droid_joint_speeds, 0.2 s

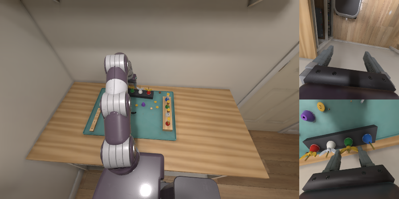R joints 81 54 7 72 -5 35 17, 134 -736 907, -2 -21 -98, 100 -8 0, 53. L joints -16 6 21 99 0 54 16, 404 88 1075, 0 0 -100, 0 100 0, 94. Torso joints 723. Base. Head -86 52. Camera -54 -78 1592, 4 -61 -79, -100 -7 0

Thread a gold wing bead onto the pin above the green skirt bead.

[-0.01, 0.04, 0.02, -0.02, -0.01, -0.04, 0.01, 0.46, 0.00, 0.00, 0.00, 0.00, 0.00, 0.00, 0.00, 0.00, 0.000, 0.000, 0.000, 0.00, 0.00, 0.00]
